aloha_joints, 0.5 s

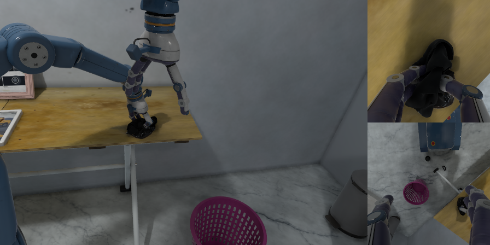R joints 169 -12 95 12 -74 -91, 495 -159 1066, 0 0 -100, 0 100 0, 126, tips 0 -75 146, 12 74 147, -12 74 147. L joints 109 -14 48 3 -44 98, 744 84 767, 28 -2 -96, -8 -100 0, 3, tips 0 15 142, 12 -6 146, -12 -4 142. Torso joints 597. Camera 89 -451 1316, 75 40 -53, 52 -85 10
[1.907, -0.246, 0.841, 0.045, -0.761, 1.705, 0.03, 0.000, 0.015, 0.142, 0.012, -0.006, 0.146, -0.012, -0.004, 0.142, 2.958, -0.202, 1.655, 0.206, -1.288, -1.585, 1.00, 0.000, -0.075, 0.146, 0.012, 0.074, 0.147, -0.012, 0.074, 0.147, 0.597]

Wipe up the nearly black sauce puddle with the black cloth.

[1.899, -0.246, 0.836, 0.043, -0.763, 1.706, 0.00, 0.000, -0.012, 0.127, 0.012, 0.020, 0.131, -0.012, 0.011, 0.134, 2.955, -0.202, 1.652, 0.206, -1.289, -1.584, 1.00, 0.000, -0.075, 0.146, 0.012, 0.074, 0.147, -0.012, 0.074, 0.147, 0.597]
